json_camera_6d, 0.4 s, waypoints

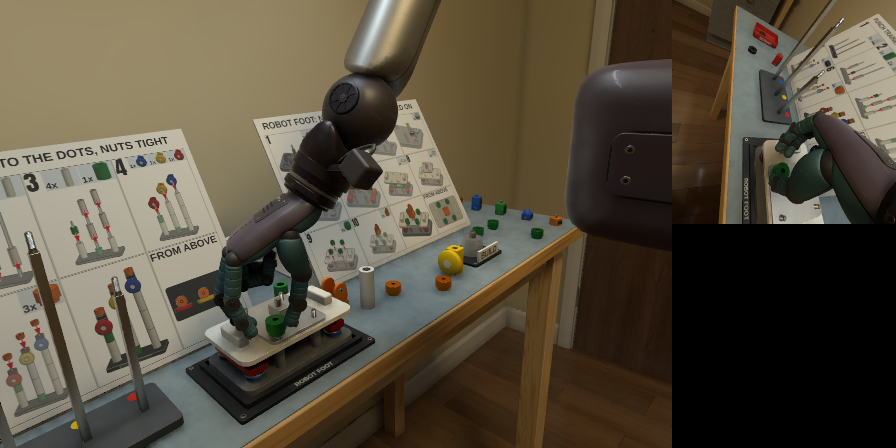R -71 102 487, 6 95 30, -98 12 -18, 28, tips 15 25 124, 24 69 125, 6 69 126, -10 40 66, -21 39 60. Base. Camera 329, -6 -95 -31
{"arm": {"position": [-0.071, 0.102, 0.487], "rotation": [0.213, 0.285, -0.935, -0.975, 0.122, -0.184], "gripper": 0.028, "thumb": [0.015, 0.025, 0.124], "index": [0.024, 0.069, 0.125], "middle": [0.006, 0.069, 0.126], "ring": [-0.010, 0.040, 0.066], "little": [-0.021, 0.039, 0.060]}, "base": [0.000, 0.000, 0.000]}

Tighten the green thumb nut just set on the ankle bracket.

{"arm": {"position": [-0.066, 0.097, 0.496], "rotation": [0.959, 0.040, -0.281, -0.279, 0.319, -0.906], "gripper": 0.029, "thumb": [0.015, 0.025, 0.124], "index": [0.023, 0.068, 0.126], "middle": [0.006, 0.069, 0.125], "ring": [-0.010, 0.040, 0.066], "little": [-0.021, 0.039, 0.060]}, "base": [0.000, 0.000, 0.000]}
